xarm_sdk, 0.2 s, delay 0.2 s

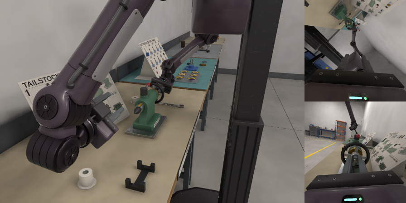R 295 -63 125, 8 100 0, 96 -8 26, 18. L 288 447 270, -9 -100 0, 71 -6 71, 40. Base. Camera 61 931 494, 23 -90 -38, -97 -25 0
right.set_servo_cartesian([295.5, -62.5, 125.0, 90.6, -75.2, 174.7])
right.set_gripper_position(136)
left.set_servo_cartesian([288.2, 446.8, 269.7, 90.0, 45.1, -5.1])
left.set_gripper_position(308)
base.move(0.0, 0.0, 0.0)

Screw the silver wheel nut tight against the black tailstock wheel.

right.set_servo_cartesian([295.8, -62.8, 124.6, 90.6, -76.1, 174.7])
right.set_gripper_position(247)
left.set_servo_cartesian([288.1, 446.7, 269.6, 90.0, 45.1, -5.1])
